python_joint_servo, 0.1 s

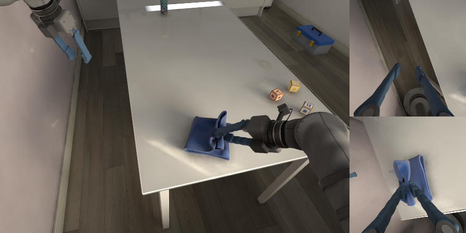R joints 46 25 -47 66 107 -72 33, 655 -77 797, 18 72 -67, 10 -70 -71, 4. L joints 69 49 -65 69 96 -94 52, 684 447 906, 27 4 -96, 13 -99 0, 44. Camera 272 -82 1290, 60 25 -76, 41 -91 2
right.servo_j([0.794, 0.438, -0.818, 1.144, 1.865, -1.257, 0.576])
right.gripper.move(0.004)
left.servo_j([1.210, 0.861, -1.140, 1.200, 1.675, -1.639, 0.914])
left.gripper.move(0.044)

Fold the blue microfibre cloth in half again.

right.servo_j([0.782, 0.426, -0.813, 1.105, 1.859, -1.245, 0.532])
right.gripper.move(0.000)
